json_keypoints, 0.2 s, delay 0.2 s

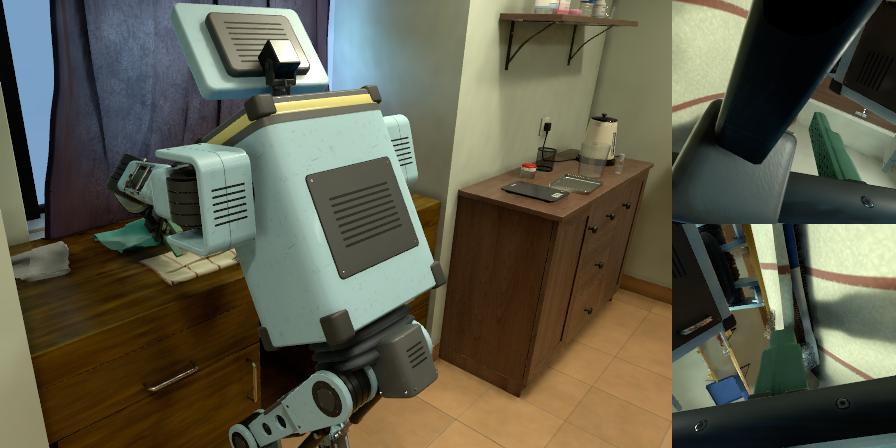R 429 -44 796, -87 0 -49, 49 1 -87, 0. L 464 73 822, -88 -1 -48, -48 0 88, 50. Base. Camera -731 745 1399, 63 -69 -36, -73 -69 4
{"right": {"points": [533.5, -44.0, 854.8, 423.8, -44.2, 805.2, 433.5, -44.1, 787.8]}, "left": {"points": [568.8, 73.3, 879.6, 446.9, 72.7, 852.2, 480.5, 72.8, 791.3]}, "base": [0.0, 0.0, 0.000]}

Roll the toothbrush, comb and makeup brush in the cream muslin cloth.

{"right": {"points": [533.5, -44.0, 855.0, 422.9, -44.2, 807.1, 434.5, -44.0, 786.2]}, "left": {"points": [557.9, 71.9, 898.4, 441.2, 71.6, 854.9, 480.3, 72.1, 801.0]}, "base": [0.0, 0.1, 0.000]}
